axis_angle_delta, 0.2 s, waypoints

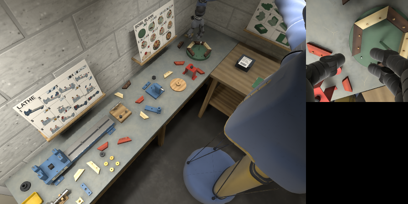R 817 -491 1050, -1 1 -100, -36 -93 0, 41, tips 0 -33 176, 15 32 178, -15 31 178. Base. Camera 141 698 2106, 38 -38 -84, -71 -70 0

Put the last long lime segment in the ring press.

position: -0.4 2.3 0.1; rotation: -0.04 -0.04 -1.00 6.6; gripper: 4.3; thumb: 0.0 0.0 0.0; index: 0.0 0.0 0.0; middle: 0.0 0.1 0.0
